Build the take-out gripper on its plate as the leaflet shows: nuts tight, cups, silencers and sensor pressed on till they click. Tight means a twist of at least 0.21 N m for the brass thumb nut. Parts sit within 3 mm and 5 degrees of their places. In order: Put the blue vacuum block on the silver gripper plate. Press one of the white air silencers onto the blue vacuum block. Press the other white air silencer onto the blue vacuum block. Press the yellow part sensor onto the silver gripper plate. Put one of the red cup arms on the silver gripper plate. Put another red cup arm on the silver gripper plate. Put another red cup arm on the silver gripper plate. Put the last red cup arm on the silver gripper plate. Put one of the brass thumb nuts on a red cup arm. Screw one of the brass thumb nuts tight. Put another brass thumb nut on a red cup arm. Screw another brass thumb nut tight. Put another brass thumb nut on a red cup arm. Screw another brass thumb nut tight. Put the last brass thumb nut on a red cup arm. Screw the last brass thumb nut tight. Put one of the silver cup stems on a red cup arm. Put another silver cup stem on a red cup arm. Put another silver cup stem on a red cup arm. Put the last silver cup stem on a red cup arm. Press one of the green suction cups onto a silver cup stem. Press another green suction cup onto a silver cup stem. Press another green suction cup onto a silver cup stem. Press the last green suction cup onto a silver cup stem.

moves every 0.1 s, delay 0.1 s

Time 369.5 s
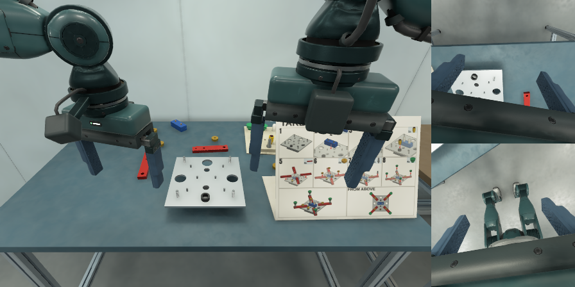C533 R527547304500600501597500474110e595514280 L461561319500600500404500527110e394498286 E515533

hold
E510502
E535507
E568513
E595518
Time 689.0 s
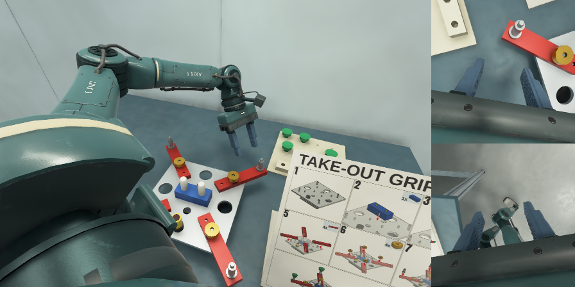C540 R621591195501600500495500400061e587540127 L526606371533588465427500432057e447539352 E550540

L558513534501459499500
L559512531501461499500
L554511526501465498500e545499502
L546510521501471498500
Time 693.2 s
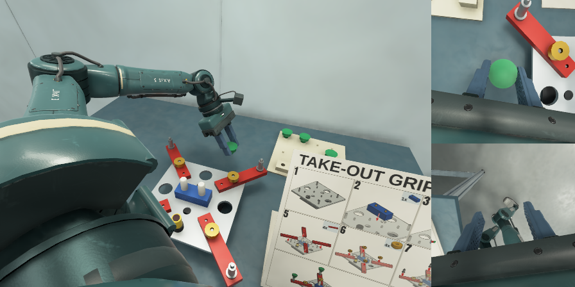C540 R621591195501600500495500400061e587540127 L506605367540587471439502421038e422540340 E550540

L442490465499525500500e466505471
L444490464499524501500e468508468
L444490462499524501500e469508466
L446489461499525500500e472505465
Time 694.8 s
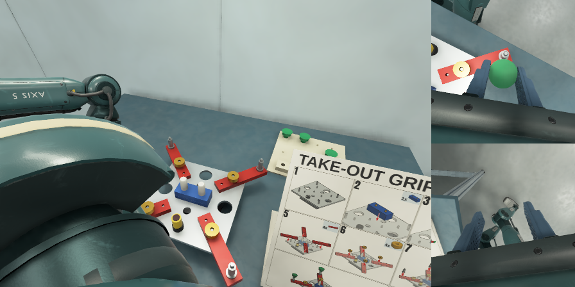C540 R621591195501600500496500400061e587540127 L440594319497586450400501509038e392527295 E550540

L500501500
hold
hold
L499500495
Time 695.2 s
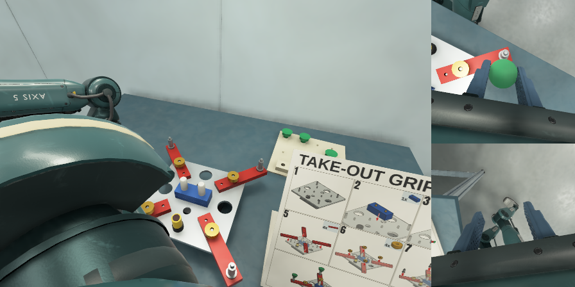C540 R621591195501600500495500400061e587540127 L440594319497586450400501509038e392527295 E550540

L499500490
L498499485
L498499483
L498499485
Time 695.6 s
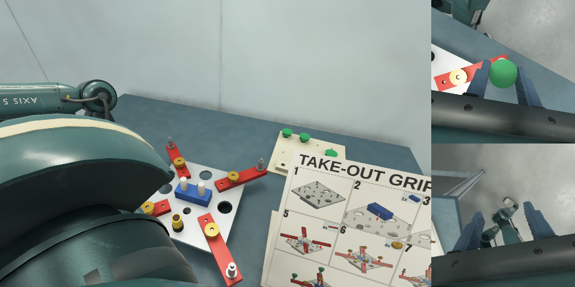C540 R621591195501600500495500400061e587540127 L440594313497587450400501509038e391526290 E550540

L498499490
L499500495
hold
hold
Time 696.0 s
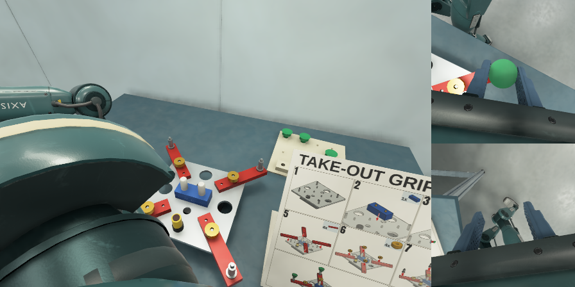C540 R621591195501600500495500400061e587540127 L439594311497586450400501509038e391525287 E550540

hold
L500502500
L500505500
L500506500
L500506500
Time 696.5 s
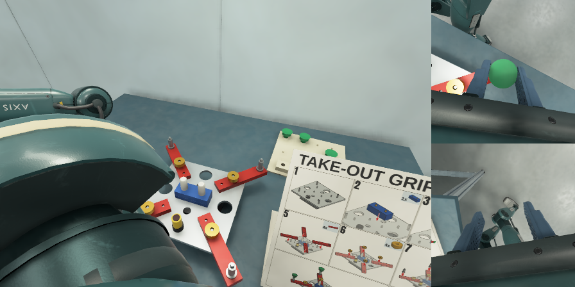C540 R621591195501600500495500400061e587540127 L439596311497586450400501509038e391525288 E550540

L500505500
L500505500
L500506500
L500506500
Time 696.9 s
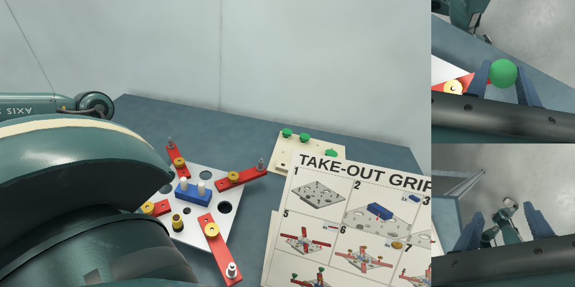C540 R621591195501600500495500400061e587540127 L439598311497586450400501509038e391525289 E550540

L500505500
L500505500
hold
L500500500500500500500
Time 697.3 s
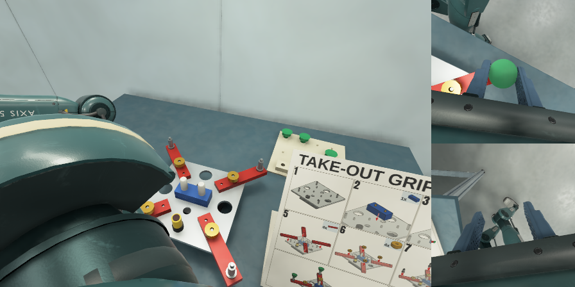C540 R621591195501600500495500400061e587540127 L439599311496586450400501509038e391525290 E550540

hold
hold
hold
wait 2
L501500500500500499517
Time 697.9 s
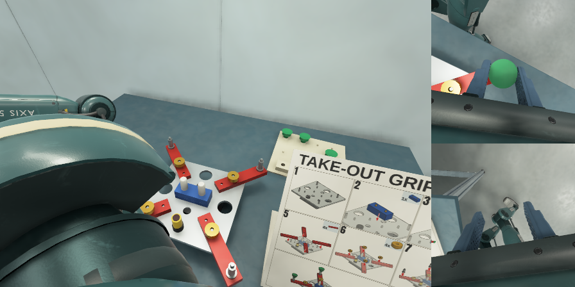C540 R621591195501600500495500400061e587540127 L439599311496586450400500509038e391525289 E550540

hold
L500497500
L499492500
L499488500
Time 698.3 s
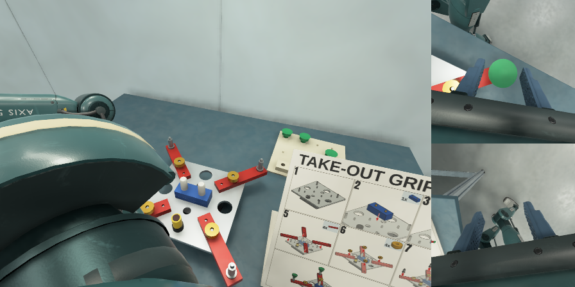C540 R621591195501600500495500400061e587540127 L439597311497586450400501509055e391525288 E550540

L501485500
L509483501500497500500
L520483504500493500500
L537490509499487500505
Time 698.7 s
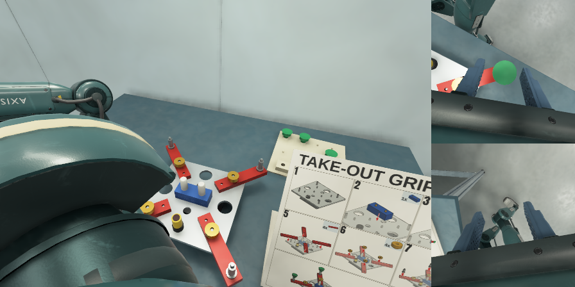C540 R621591195501600500495500400061e587540127 L443590311499587450400501504055e391524289 E550540

L552498512499481500500
L560503514499478499500e512513545
L565506515500477499497e516515548
L566508517500476499500e521513548
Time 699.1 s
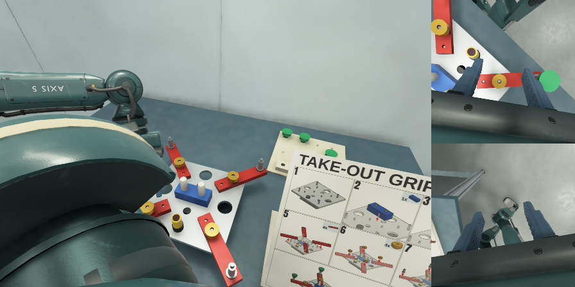C540 R621591195501600500495500400061e587540127 L469591317515586451404501473057e397529309 E550540

L566509519499476499500e525513547
L564509520499476499500
L564509521500476499500
L562510523501476499500
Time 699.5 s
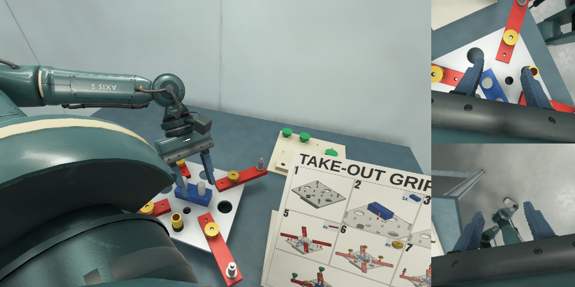C540 R621591195501600500495500400061e587540127 L497594326531585458419501441057e409534329 E550540

L563511525500475499500
L563510526500475499500
L563510528501476499500
L561509529501476499500e543514525
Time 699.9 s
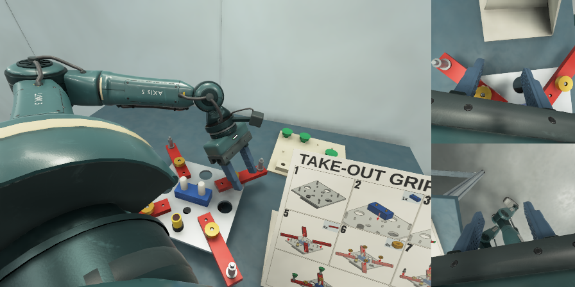C540 R621591195501600500495500400061e587540127 L525598337544585472446500416057e427543343 E550540

L561509529500475499500e546511522
L559510531501475499500e547511518
L557511533501476499500e548513514
L556510536501476499500e550509511
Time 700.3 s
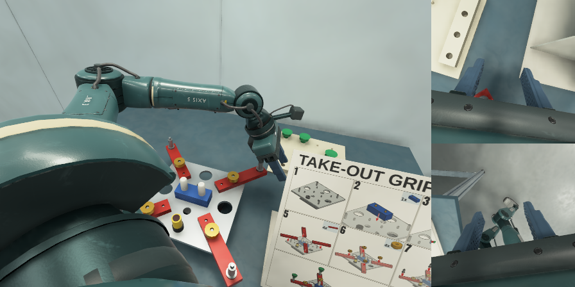C540 R621591195501600500496500400061e587540127 L551603350552585489480500402057e448548352 E550540

L555508537501476499500e551510507
L554507538501476499500e553509503
L554509538501476499500e556507499
L554509539502476499500
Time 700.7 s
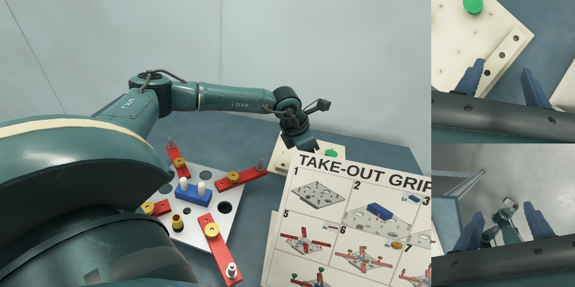C540 R621591195501600500495500400061e587540127 L576607366553584508516499401057e472552353 E550540

L551508538502476499500
L546508534501478500500
L541508529501482500500
L529509521502487500500
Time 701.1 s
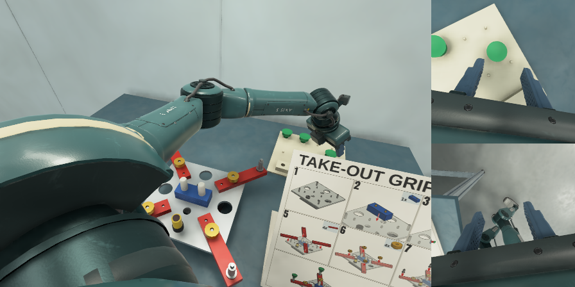C540 R621591195501600500495500400061e587540127 L597611380548584524546499411057e498555346 E550540

L516509514502492499500
L507506509502496499500
hold
hold
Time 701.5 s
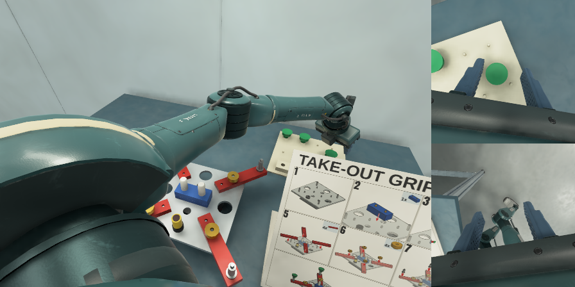C540 R621591195501600500495500400061e587540127 L602613384547583529553500415057e506556342 E550540

hold
L499507502
L498514503
L498520502
